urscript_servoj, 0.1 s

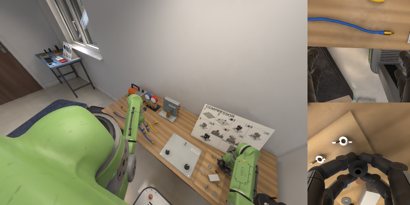R joints 0 0 48 45 142 114 -98, 538 -199 37, 0 0 -100, -51 -86 0, 3, tips 19 -11 145, 18 9 144, -18 8 144, -18 -9 145. L joints 34 -41 90 63 60 -147 115, 360 388 181, 0 0 -100, 0 -100 0, 126, tips 18 74 147, 18 -74 147, -18 -74 147, -18 74 147. Torso joints 780. Base. Camera 98 50 825, 57 44 -69, 61 -79 0
servoj([0.0062, -0.0039, 0.8451, 0.7899, 2.4871, 1.9929, -1.7031]) # right
rq_move(248) # right
set_thumb([0.019, -0.011, 0.145]) # right
set_index([0.018, 0.009, 0.144]) # right
set_middle([-0.018, 0.008, 0.144]) # right
set_ring([-0.018, -0.009, 0.145]) # right
servoj([0.6016, -0.7102, 1.5687, 1.1042, 1.0404, -2.5716, 2.0095]) # left
rq_move(0) # left
set_thumb([0.018, 0.074, 0.147]) # left
set_index([0.018, -0.074, 0.147]) # left
set_middle([-0.018, -0.074, 0.147]) # left
set_ring([-0.018, 0.074, 0.147]) # left
set_torso([0.780])
set_base([0.000, 0.000, 0.0000])

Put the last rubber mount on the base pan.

servoj([-0.0819, -0.0058, 0.8776, 0.8004, 2.4514, 2.0575, -1.6498]) # right
rq_move(255) # right
set_thumb([0.018, -0.004, 0.143]) # right
set_index([0.018, -0.002, 0.140]) # right
set_middle([-0.018, -0.002, 0.140]) # right
set_ring([-0.018, 0.002, 0.140]) # right
servoj([0.6021, -0.7091, 1.5681, 1.1035, 1.0405, -2.5714, 2.0089]) # left
set_base([0.000, 0.000, 0.0001])
